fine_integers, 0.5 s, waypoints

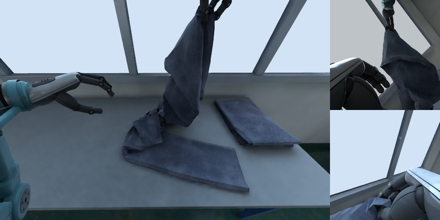R 555 -106 503, 51 10 -85, 47 -87 17, 1, tips 13 41 122, 24 55 125, 5 58 126. L 446 180 313, 33 -57 -75, -57 51 -64, 46, tips 15 -16 124, 21 -77 125, 4 -78 125. Base. Head 0 40. Camera 183 0 500, 77 0 -64, 0 -100 0
55510,-10618,50251,28821,7988,8345,61,1329,4093,12242,2407,5486,12502,462,5823,12623,44640,18027,31271,-10593,26454,-10655,4607,1488,-1640,12431,2129,-7729,12510,376,-7764,12537,0,0,0,-4,6985

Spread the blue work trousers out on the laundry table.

55415,-10625,50999,28798,7914,8404,0,1833,6473,11153,2018,3895,11780,488,4632,12045,44548,18025,31895,-10601,26464,-10630,4600,1497,-1613,12431,2126,-7747,12511,378,-7773,12535,14,1,0,4,6985
